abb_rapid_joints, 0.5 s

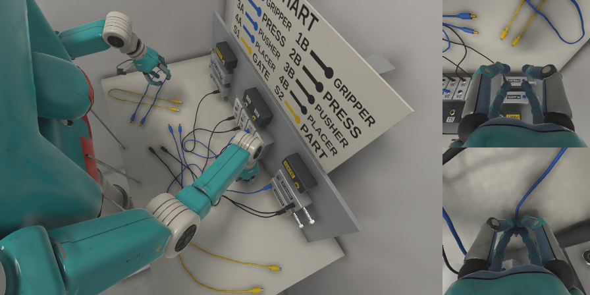R joints 32 -3 -22 53 2 -78 23, 490 -135 20, 14 -11 -98, 98 13 12, 8, tips 0 -8 122, 8 0 122, 0 13 124, -13 0 124. L joints -9 26 -18 132 11 -91 -17, 333 280 161, 43 -1 -90, -64 70 -31, 31, tips 0 22 123, 22 0 123, 0 -22 123, -22 0 123. Torso joints 681. Base. Camera 237 -331 764, 26 40 -88, 91 -40 9
T_ROB_R: MoveAbsJ [32.4,-2.6,-22.0,53.1,2.0,-78.3,22.7], vmax, fine, tool0;
T_ROB_R: g_MoveTo 8.4;
T_ROB_R: Set_thumb [0.0,-8.4,122.3];
T_ROB_R: Set_index [8.5,0.0,121.7];
T_ROB_R: Set_middle [0.0,13.4,123.7];
T_ROB_R: Set_ring [-13.2,0.0,123.8];
T_ROB_L: MoveAbsJ [-8.8,25.8,-18.1,132.4,11.2,-90.8,-17.0], vmax, fine, tool0;
T_ROB_L: g_MoveTo 30.7;
T_ROB_L: Set_thumb [0.0,22.1,123.0];
T_ROB_L: Set_index [22.3,0.0,123.1];
T_ROB_L: Set_middle [0.0,-22.0,122.9];
T_ROB_L: Set_ring [-22.0,0.0,123.5];
Set_torso [681.3];
Set_base [0.0,0.0,0.0];

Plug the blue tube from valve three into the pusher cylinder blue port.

T_ROB_R: MoveAbsJ [28.7,2.1,-22.0,79.9,5.0,-97.9,15.1], vmax, fine, tool0;
T_ROB_R: g_MoveTo 0.0;
T_ROB_R: Set_thumb [0.0,4.3,115.2];
T_ROB_R: Set_index [-9.5,0.0,110.9];
T_ROB_R: Set_middle [0.0,-9.7,109.8];
T_ROB_R: Set_ring [9.9,0.0,109.8];
T_ROB_L: g_MoveTo 31.2;
T_ROB_L: Set_thumb [0.0,22.7,123.0];
T_ROB_L: Set_index [22.4,0.0,123.2];
T_ROB_L: Set_middle [0.0,-22.0,123.3];
T_ROB_L: Set_ring [-21.9,0.0,123.5];
Set_base [0.1,0.0,0.0];
